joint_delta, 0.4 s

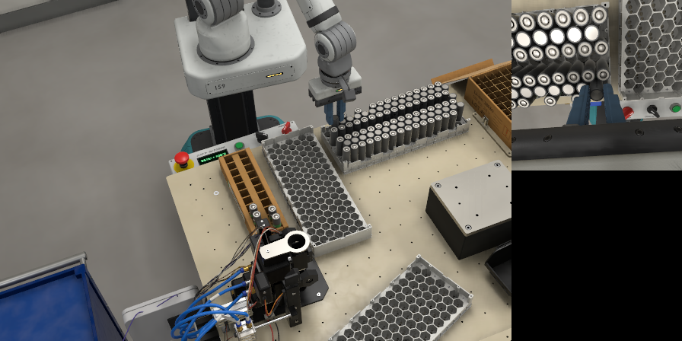R joints -26 21 116 0 43 18, 471 198 90, 0 0 -100, 14 -99 0, 17. Torso joints 430. Camera 1484 -107 1144, -65 6 -76, 21 97 -9

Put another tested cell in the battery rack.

R501505501500494499483
